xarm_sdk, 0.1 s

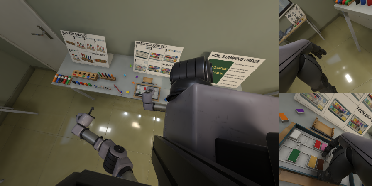R 150 -338 30, 3 6 -100, -20 -98 -6, 22, tips 15 21 124, 23 71 125, 5 45 63, -12 42 56, -28 40 51. L 622 -24 60, 0 0 -100, -100 0 0, 96, tips 15 12 123, 26 -105 124, 5 -106 125, -16 -106 122, -40 -102 103. Base. Camera 170 -51 888, 6 -31 -95, -98 -19 0
right.set_servo_cartesian([149.6, -338.3, 29.7, -176.3, -1.2, -11.5])
right.set_gripper_position(192)
right.move_thumb(14.5, 20.9, 123.5)
right.move_index(22.6, 70.7, 125.2)
right.move_middle(5.0, 44.5, 62.7)
right.move_ring(-11.7, 42.4, 55.9)
right.move_little(-27.7, 39.7, 50.7)
left.set_servo_cartesian([622.2, -23.6, 59.8, 180.0, 0.0, -90.0])
left.set_gripper_position(850)
left.move_thumb(15.0, 12.0, 123.1)
left.move_index(25.9, -105.4, 124.4)
left.move_middle(5.0, -106.2, 125.3)
left.move_ring(-16.1, -106.3, 121.7)
left.move_little(-39.7, -102.0, 103.2)
base.move(0.0, 0.0, 0.0)

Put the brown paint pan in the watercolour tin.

right.set_servo_cartesian([155.7, -346.3, 40.2, -176.3, -1.2, -13.2])
right.set_gripper_position(212)
right.move_thumb(14.5, 18.3, 123.6)
right.move_index(22.4, 72.2, 125.2)
right.move_middle(5.0, 44.1, 64.2)
right.move_ring(-11.7, 41.9, 56.8)
right.move_little(-27.6, 39.3, 51.7)
left.set_servo_cartesian([622.1, -23.5, 59.8, 180.0, 0.0, -90.0])
